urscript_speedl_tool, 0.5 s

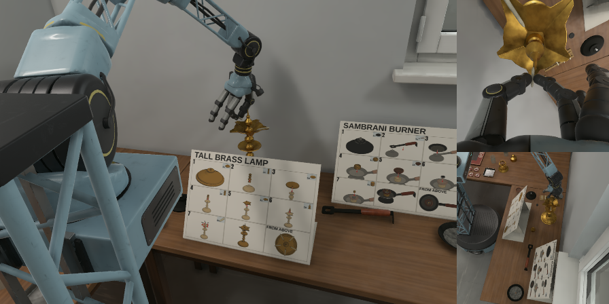R 2 518 1176, -14 98 17, -78 0 -63, 1, tips 0 -13 176, 30 106 170, 0 11 178, -30 106 170. Camera 805, -4 50 86, 100 7 0

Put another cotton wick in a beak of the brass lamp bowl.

speedl(in_tool([0.000, 0.003, 0.015, 0.00, 0.00, 0.00]), a=5)
rq_move(255)
set_thumb([0.000, 0.000, 0.000])
set_index([0.000, 0.000, 0.000])
set_middle([0.000, 0.000, 0.000])
set_ring([0.000, 0.000, 0.000])
